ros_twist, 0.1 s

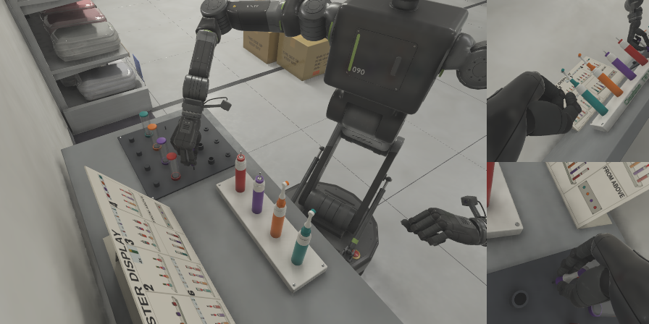R 453 -365 46, 0 0 -100, 95 33 0, 5, tips 15 37 124, 24 56 125, 6 58 125, -10 42 56, -22 41 51. L 387 249 118, 55 -57 -61, -25 59 -77, 0, tips 35 -65 102, 21 -42 64, 6 -40 64, -10 -38 59, -22 -37 55. Base. Camera 916 160 741, -57 -40 -72, -59 80 2

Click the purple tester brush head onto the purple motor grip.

right_twist: {linear: {x: 0.005, y: 0.008, z: 0.021}, angular: {x: 0.00, y: 0.00, z: 0.00}}
right_gripper: {position: 0.000}
right_thumb: {thumb_x: 0.000, thumb_y: 0.000, thumb_z: 0.000}
right_index: {index_x: 0.000, index_y: 0.000, index_z: 0.000}
right_middle: {middle_x: 0.000, middle_y: 0.000, middle_z: 0.000}
right_ring: {ring_x: 0.000, ring_y: 0.000, ring_z: 0.000}
right_little: {little_x: 0.000, little_y: 0.000, little_z: 0.000}
left_twist: {linear: {x: 0.000, y: 0.000, z: 0.000}, angular: {x: 0.00, y: 0.00, z: 0.00}}
left_gripper: {position: 0.000}
left_thumb: {thumb_x: 0.000, thumb_y: 0.000, thumb_z: 0.000}
left_index: {index_x: 0.000, index_y: 0.000, index_z: 0.000}
left_middle: {middle_x: 0.000, middle_y: 0.000, middle_z: 0.000}
left_ring: {ring_x: 0.000, ring_y: 0.000, ring_z: 0.000}
left_little: {little_x: 0.000, little_y: 0.000, little_z: 0.000}
cmd_vel: {linear: {x: 0.000, y: 0.000}, angular: {z: 0.00}}
